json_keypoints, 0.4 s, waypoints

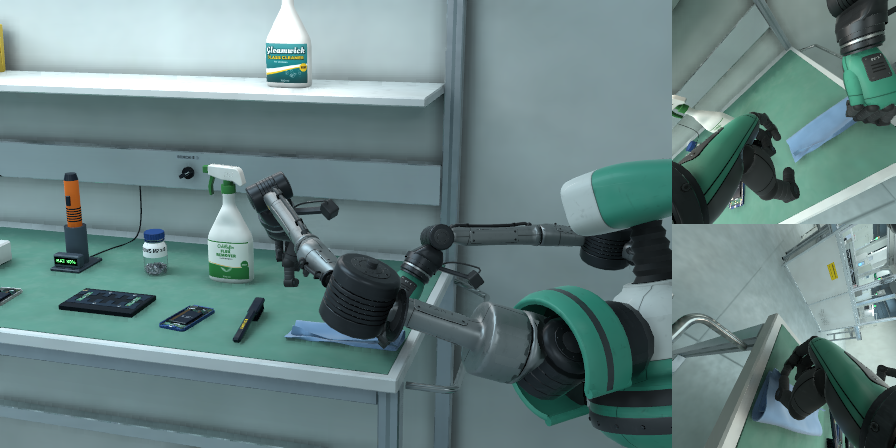R 538 239 832, 37 19 -91, -57 82 -6, 0, tips 18 40 106, 19 52 108, 7 45 63, -10 42 56, -22 42 51. L 621 371 950, 0 1 -100, -69 73 1, 29, tips 16 -17 107, 16 -78 108, 6 -44 75, -10 -40 66, -21 -39 59. Camera -735 1039 1493, 84 -46 -27, -48 -88 0
{"right": {"points": [494.6, 216.8, 941.8, 544.2, 231.3, 833.0, 532.7, 247.6, 831.8], "thumb": [17.7, 40.2, 106.3], "index": [19.0, 52.3, 108.0], "middle": [6.8, 44.9, 62.8], "ring": [-10.3, 42.4, 56.4], "little": [-22.0, 41.7, 51.1]}, "left": {"points": [621.3, 370.5, 1070.0, 604.4, 389.2, 950.2, 638.0, 353.6, 949.9], "thumb": [16.3, -16.9, 106.9], "index": [15.9, -77.8, 108.0], "middle": [6.1, -43.7, 74.5], "ring": [-9.9, -40.2, 66.0], "little": [-21.0, -39.1, 59.2]}}

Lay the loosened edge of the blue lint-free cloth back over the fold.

{"right": {"points": [494.6, 216.9, 942.0, 549.7, 223.5, 833.9, 527.1, 255.6, 831.4], "thumb": [16.5, 21.7, 107.0], "index": [16.9, 71.2, 107.1], "middle": [6.6, 43.4, 73.9], "ring": [-10.3, 41.4, 62.4], "little": [-21.0, 39.1, 59.1]}, "left": {"points": [621.4, 370.4, 1070.0, 604.3, 389.3, 950.2, 638.2, 353.4, 949.9], "thumb": [15.3, -16.2, 107.1], "index": [15.7, -77.9, 108.0], "middle": [6.4, -43.9, 74.0], "ring": [-10.0, -40.1, 65.4]}}
